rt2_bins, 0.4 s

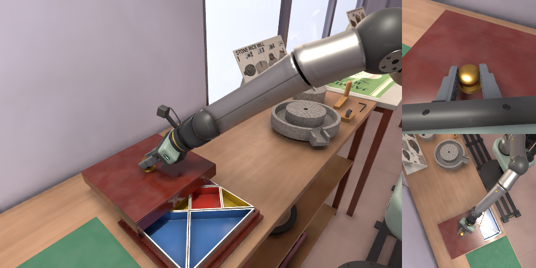R 671 481 123, 69 42 -59, 51 -86 -1, 29. Base. Camera 155 775 554, 60 -60 -52, -73 -69 -5

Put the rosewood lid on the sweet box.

0 54 128 129 127 128 127 255 128 128 128
